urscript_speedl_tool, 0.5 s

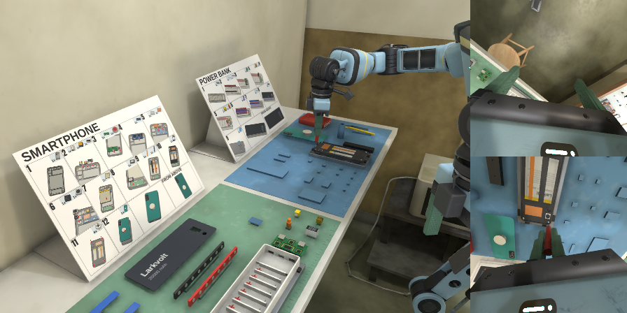R 273 503 1145, 0 100 0, -13 0 -99, 11. L 317 377 416, 0 100 0, 8 0 -100, 110. Base. Camera 1418, 0 46 89, 100 0 0

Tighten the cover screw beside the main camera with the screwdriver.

speedl(in_tool([0.000, -0.001, 0.002, 0.00, 0.00, 1.74]), a=5) # right
rq_move(246) # right
speedl(in_tool([0.000, 0.000, 0.000, 0.00, 0.00, 0.00]), a=5) # left
rq_move(0) # left
set_base([0.000, 0.000, 0.000])
